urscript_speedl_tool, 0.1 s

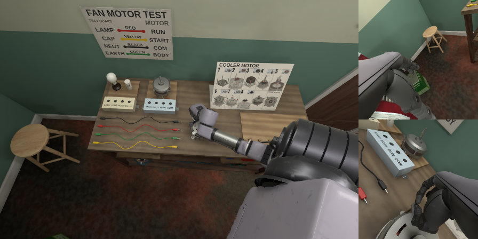R 87 878 424, 0 100 -1, -33 1 94, 0, tips 15 35 108, 22 54 110, 5 45 62, -12 43 56, -28 40 51. L -314 756 -351, 0 100 0, 91 0 -42, 96, tips 15 12 123, 26 -105 124, 5 -106 125, -16 -106 122, -40 -102 103. Base. Head -57 65. Camera 953, 0 91 42, 100 0 0

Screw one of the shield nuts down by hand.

speedl(in_tool([-0.007, -0.009, 0.000, -0.01, 0.00, 2.19]), a=5) # right
rq_move(255) # right
set_thumb([0.000, 0.000, 0.000]) # right
set_index([0.000, 0.000, 0.000]) # right
set_middle([0.000, 0.000, 0.000]) # right
set_ring([0.000, 0.000, 0.000]) # right
set_little([0.000, 0.000, 0.000]) # right
speedl(in_tool([0.000, 0.000, 0.000, 0.00, 0.00, 0.00]), a=5) # left
rq_move(0) # left
set_thumb([0.000, 0.000, 0.000]) # left
set_index([0.000, 0.000, 0.000]) # left
set_middle([0.000, 0.000, 0.000]) # left
set_ring([0.000, 0.000, 0.000]) # left
set_little([0.000, 0.000, 0.000]) # left
set_base([0.000, 0.000, 0.00])
set_head([0.00, 0.00])
